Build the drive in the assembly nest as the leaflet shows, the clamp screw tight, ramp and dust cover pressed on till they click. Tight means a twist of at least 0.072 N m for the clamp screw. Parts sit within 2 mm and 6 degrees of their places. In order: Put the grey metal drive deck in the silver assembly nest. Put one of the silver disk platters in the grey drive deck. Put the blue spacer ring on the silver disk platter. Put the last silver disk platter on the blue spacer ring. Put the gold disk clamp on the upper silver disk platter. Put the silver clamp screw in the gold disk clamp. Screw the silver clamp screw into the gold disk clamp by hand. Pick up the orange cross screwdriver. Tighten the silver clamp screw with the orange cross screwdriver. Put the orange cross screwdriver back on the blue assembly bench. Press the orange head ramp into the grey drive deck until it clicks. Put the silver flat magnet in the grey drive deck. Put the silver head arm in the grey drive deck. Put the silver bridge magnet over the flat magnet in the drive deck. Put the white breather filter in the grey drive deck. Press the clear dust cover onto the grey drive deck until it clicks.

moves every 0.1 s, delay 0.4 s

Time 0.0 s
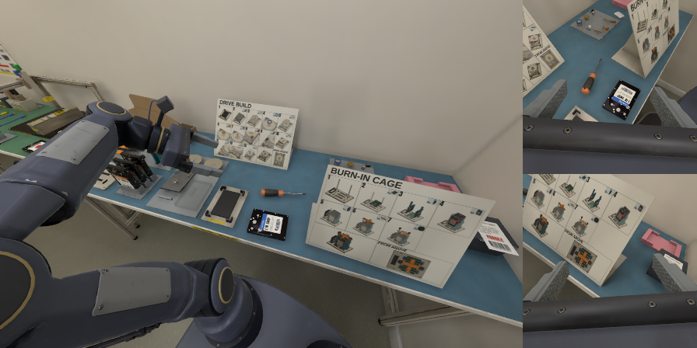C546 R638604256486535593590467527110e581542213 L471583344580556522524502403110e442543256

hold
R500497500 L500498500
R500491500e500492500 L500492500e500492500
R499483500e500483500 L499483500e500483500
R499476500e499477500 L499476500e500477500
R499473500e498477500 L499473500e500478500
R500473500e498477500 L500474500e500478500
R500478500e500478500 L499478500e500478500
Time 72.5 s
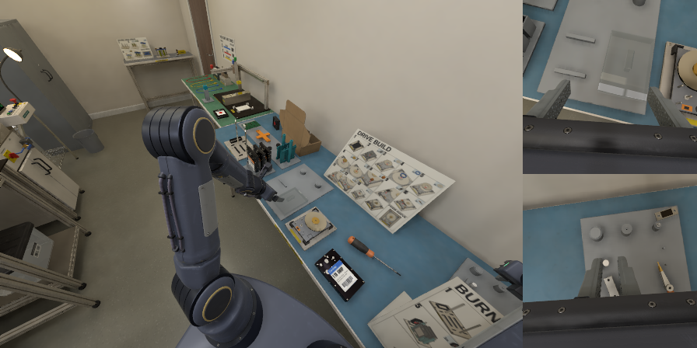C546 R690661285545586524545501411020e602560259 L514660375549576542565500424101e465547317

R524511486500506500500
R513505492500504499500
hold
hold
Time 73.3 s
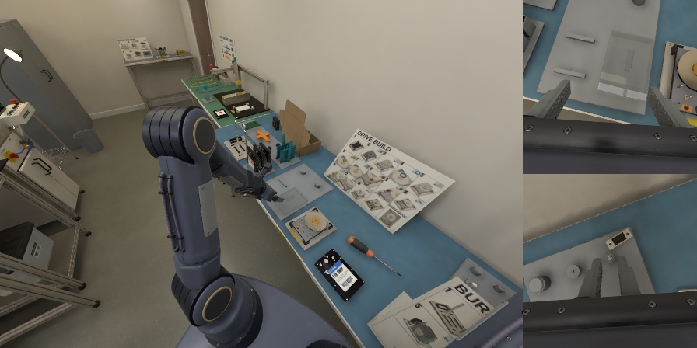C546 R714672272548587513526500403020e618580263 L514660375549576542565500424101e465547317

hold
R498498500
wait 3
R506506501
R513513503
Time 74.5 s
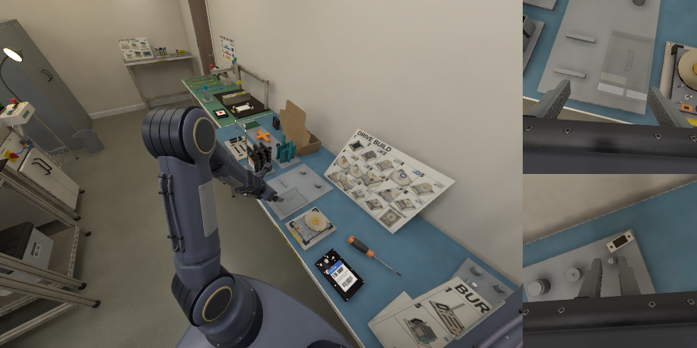C546 R716674273548587513526500403020e620584264 L514660375549576542565500424101e465547317

R499501500
hold
R499499500500500500480
hold
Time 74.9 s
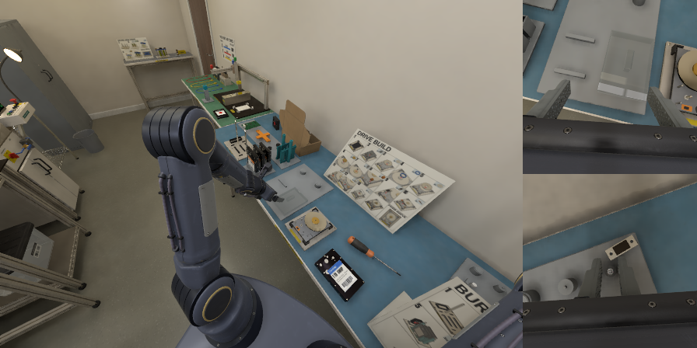C546 R719681274548587514527500404020e623590264 L514660375549576542565500424101e465547317

hold
hold
hold
hold
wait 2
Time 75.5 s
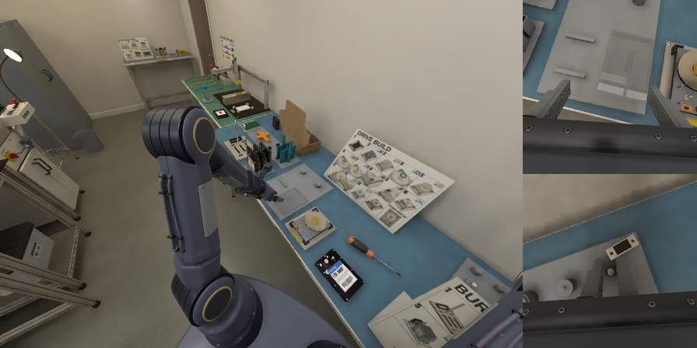C546 R719682274548587513527500404015e623590264 L514660375549576542565500424101e465547317

hold
R497486499
R496474499
R498467499
R499472499
R500482499
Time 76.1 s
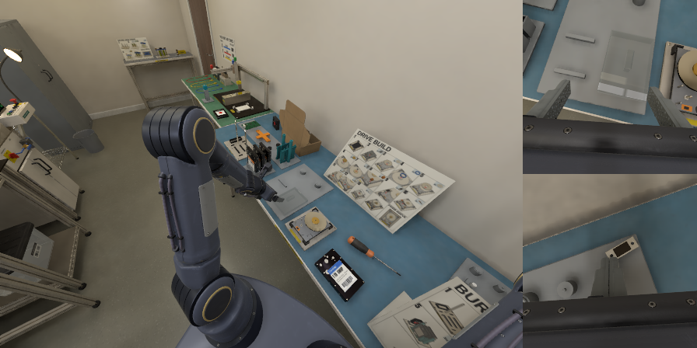C546 R719681274549586514527500404000e623590264 L514660375549576542565500424101e465547317

hold
hold
hold
R492502498500500500540
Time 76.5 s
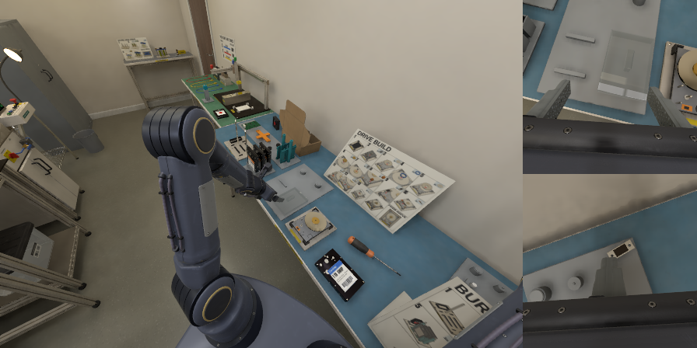C546 R719671274548587514527500404000e620584264 L514660375549576542565500424101e465547317

R486504497
R485505496
R487504496
R492503497
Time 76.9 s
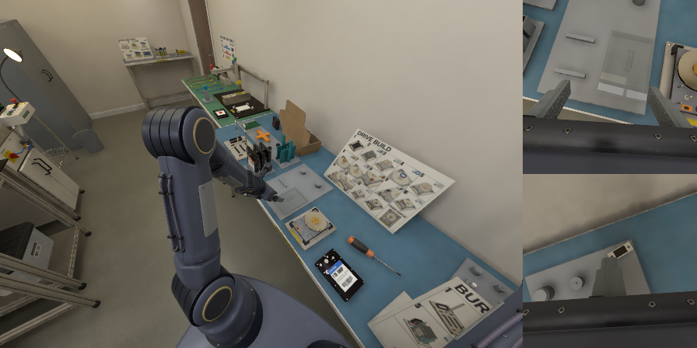C546 R719669274548587513527500404000e620584264 L514660375549576542565500424101e465547317

hold
hold
hold
hold
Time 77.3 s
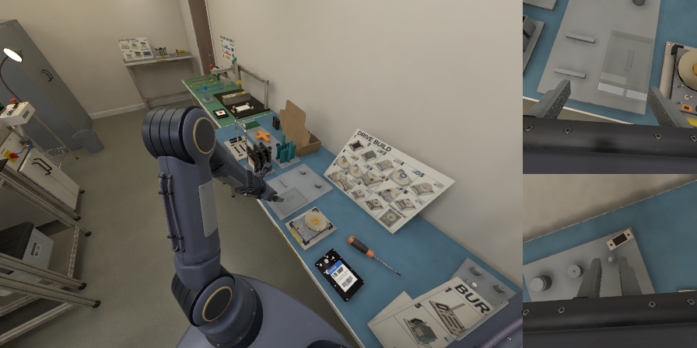C546 R713672272548587514527500404029e618580263 L514660375549576542565500424101e465547317

hold
R504505501499500504473
R509512502498500508500
R511519502497500509500
R509521502497500508500
R504518501
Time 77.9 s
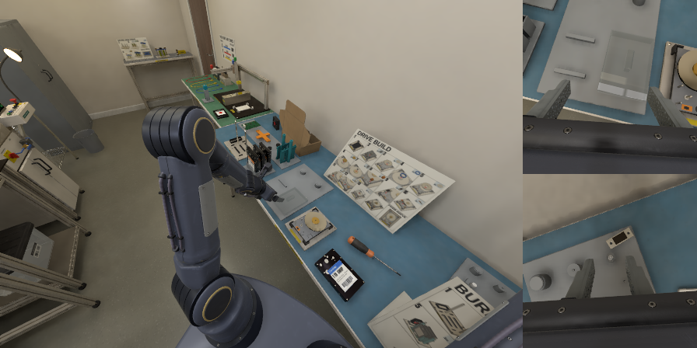C546 R713672272548587513527500404040e618580263 L514660375549576542565500424101e465547317

R501513500500500502500
R499506500
hold
hold
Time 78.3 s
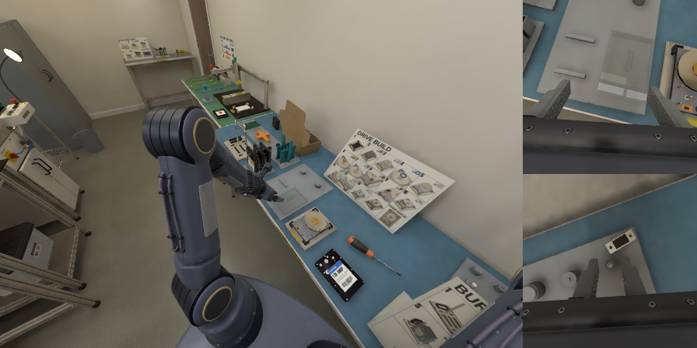C546 R717679273538592510527500404022e623592265 L514660375549576542565500424101e465547317

R499501500500500500487
hold
hold
hold
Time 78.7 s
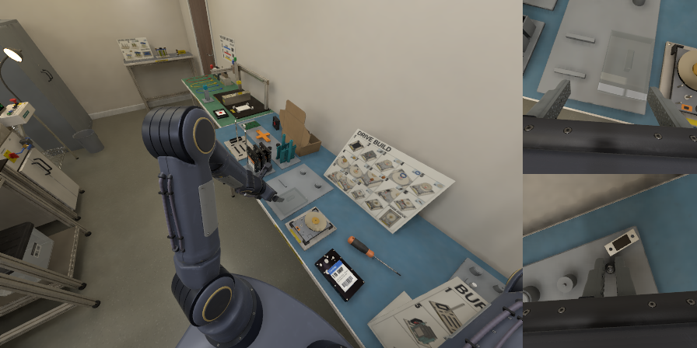C546 R718682274536593510527500404013e625595264 L514660375549576542565500424101e465547317

hold
hold
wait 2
R499496499
R499490499
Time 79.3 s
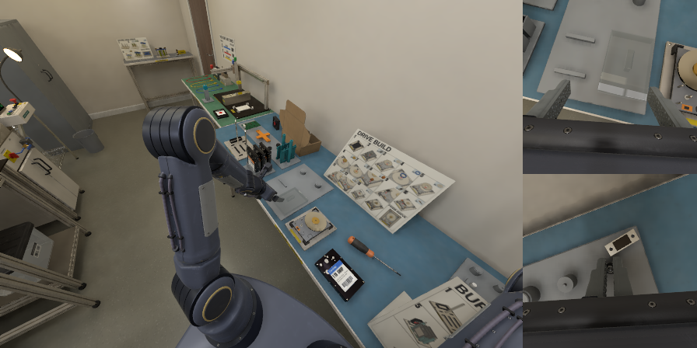C546 R718682274536593510527500404008e625596265 L514660375549576542565500424101e465547317

R499481499
R498476500
R499476500
R499481500
R499488499
hold
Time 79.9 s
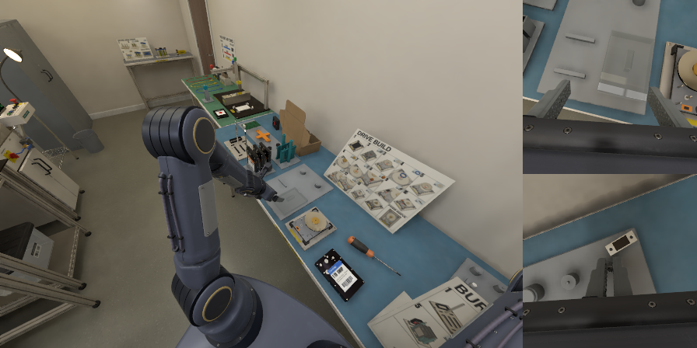C546 R718677273536593510527500404008e624593264 L514660375549576542565500424101e465547317

R499499499
hold
hold
R489494505500497500500
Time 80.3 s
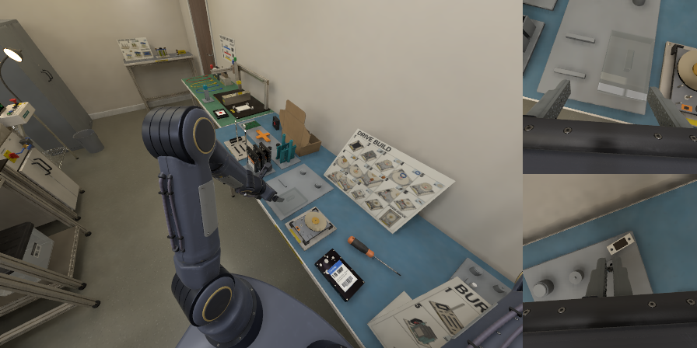C546 R718671274536593510527500404008e623590264 L514660375549576542565500424101e465547317

R477488511500495500500
R464485518500492499500
R456488521500490500500
R450489524500488500500
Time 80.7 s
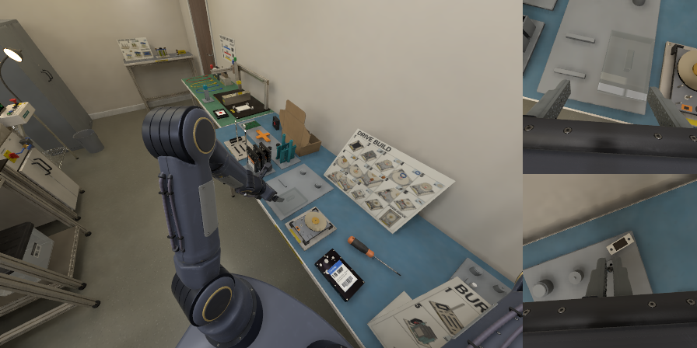C546 R718671274536593510527500404008e623590264 L514660375549576542565500424101e465547317

R450489524499488501500
R450489524499488501500
R450489524500489500500
R450489525500488500500
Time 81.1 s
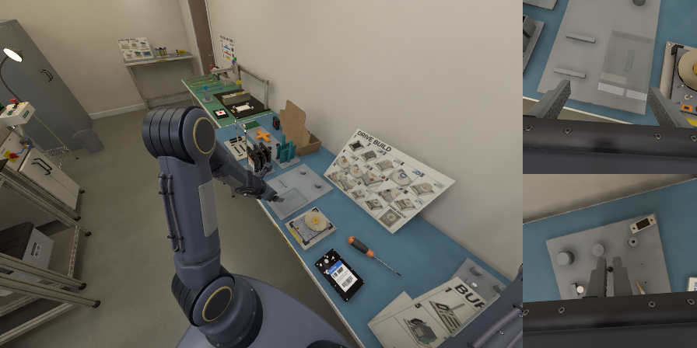C546 R705667280535592514537500407008e614577266 L514660375549577542565500424101e465547317

R450489525500488501500
R450490524500488501500
R450489524500488500500
R450489524500488500500
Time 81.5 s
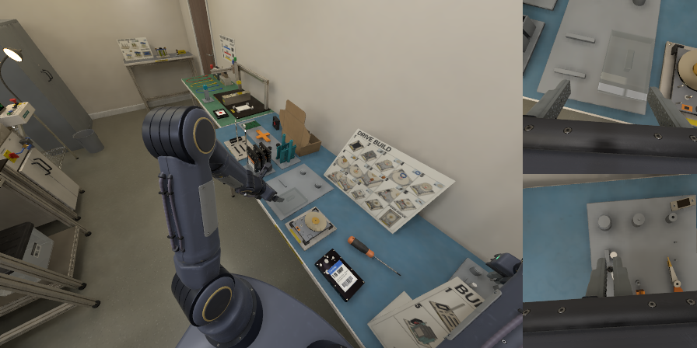C546 R682662292532593520554499416008e602564267 L514660375549577542565500424101e465547317

R449489525500488501500
R450490524500489501500
R449491525500488500500
R449494524500488500500
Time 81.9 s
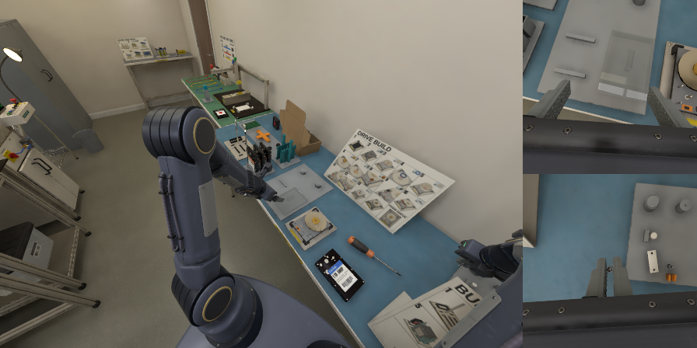C546 R662658302528593525568499426008e590555265 L514660375549577542565500424101e465547317

R450497524500488500500
R449501524500488501500
R449504524500488500500
R449508524500488500500
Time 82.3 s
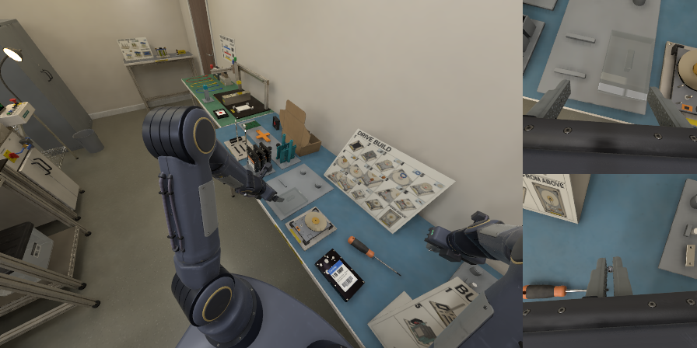C546 R642654312524593529579499439008e579549263 L514660375549577542565500424101e465547317

R450510524500488500500
R450511524501488501500
R451511523501488501500
R451511522500489500500
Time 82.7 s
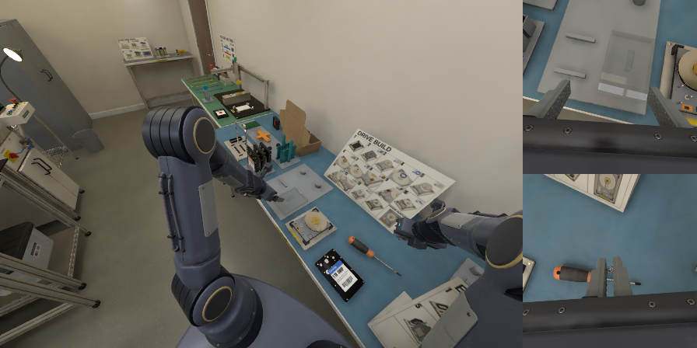C546 R621655322518593532588499453008e570547263 L514660375549576542565500424101e465547317

R450511523500489500500e486506513
R449511524500488500500e486507514
R450511523500488501500e486509515
R450511523501488501500
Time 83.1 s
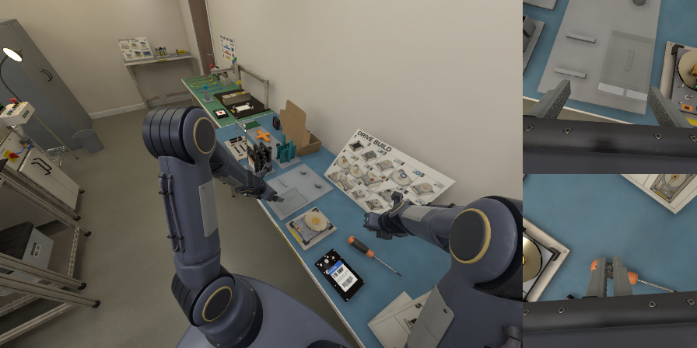C546 R601660333512593535595500468008e564548267 L514660375549576542565500424101e466547317

R450511523501488500500
R452513522501488500500
R457514520500490500500
R471517513500493501500
